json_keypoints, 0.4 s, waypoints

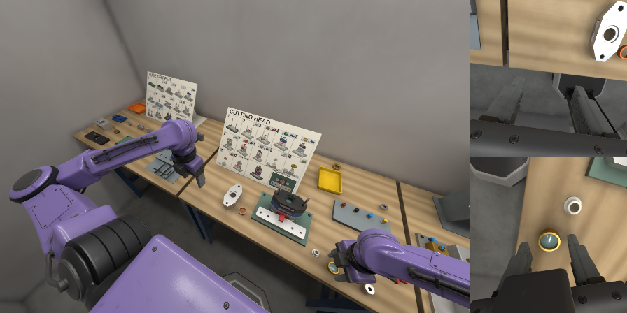R 351 -208 39, 0 0 -100, 90 43 0, 52. L 335 335 171, 0 0 -100, -6 -100 0, 66. Base. Camera 119 39 651, 59 33 -73, 49 -87 0
{"right": {"points": [351.1, -208.1, 159.0, 318.7, -223.3, 39.0, 383.7, -192.7, 39.1]}, "left": {"points": [334.8, 334.7, 290.9, 332.5, 292.2, 170.8, 337.3, 377.8, 171.0]}, "base": [0.0, 0.0, 0.000]}

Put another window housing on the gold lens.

{"right": {"points": [352.5, -208.9, 137.9, 320.0, -224.2, 17.9, 385.1, -193.8, 18.0]}, "left": {"points": [334.9, 335.1, 290.8, 332.7, 292.2, 170.9, 337.3, 377.8, 170.8]}, "base": [-1.0, 0.0, 0.000]}
